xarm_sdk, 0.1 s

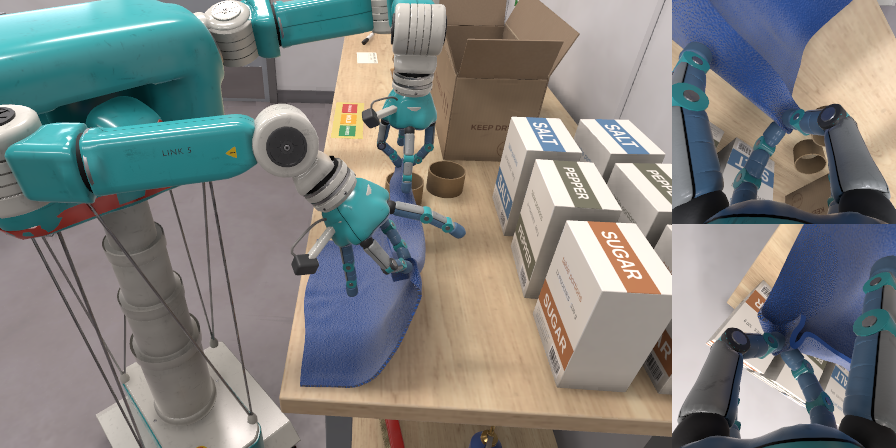R 613 159 1089, 49 45 -75, -70 71 -2, 0, tips 0 -8 120, 84 0 118, 0 5 119, -75 0 122. L 439 348 1084, -1 0 -100, -70 -71 1, 1, tips 0 7 120, 76 0 122, 0 -7 119, -75 0 122. Camera 890 -197 1482, -60 53 -60, 66 75 0
right.set_servo_cartesian([613.0, 158.6, 1089.5, -178.1, 41.5, -134.3])
right.set_gripper_position(0)
right.move_thumb(0.0, -8.0, 120.0)
right.move_index(84.0, 0.0, 118.2)
right.move_middle(0.0, 5.5, 118.8)
right.move_ring(-75.4, 0.0, 121.7)
left.set_servo_cartesian([439.2, 347.8, 1084.3, 179.5, 0.5, -44.6])
left.set_gripper_position(4)
left.move_thumb(0.0, 7.2, 119.5)
left.move_index(75.5, 0.0, 121.7)
left.move_middle(0.0, -6.8, 119.0)
left.move_ring(-75.4, 0.0, 121.5)

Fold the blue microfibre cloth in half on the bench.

right.set_servo_cartesian([623.9, 168.4, 1061.6, -177.9, 47.5, -134.1])
right.move_thumb(0.0, 14.3, 102.4)
right.move_index(84.3, 0.0, 118.2)
right.move_middle(0.0, -24.3, 91.2)
right.move_ring(-75.5, 0.0, 121.6)
left.set_servo_cartesian([451.4, 360.7, 1056.9, 179.7, 0.5, -44.6])
left.set_gripper_position(0)
left.move_thumb(0.0, -14.5, 102.3)
left.move_index(75.2, 0.0, 121.8)
left.move_middle(0.0, 23.1, 91.7)
left.move_ring(-75.5, 0.0, 121.4)
